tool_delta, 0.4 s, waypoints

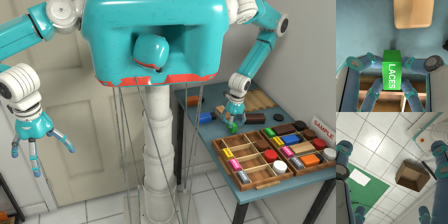R -330 536 528, 0 100 0, 99 0 13, 126, tips 0 -73 123, 72 0 123, 0 72 123, -72 0 123. L 290 813 978, 0 100 0, 41 0 91, 34, tips 0 24 122, 23 0 122, 0 -24 122, -23 0 122. Base. Camera 864, 0 61 79, 100 0 0

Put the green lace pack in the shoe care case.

R500500500t500500500i500500500m500500500r500500500 L503455450500500503485t500487494i479500490m500521490r520500490 B500500500
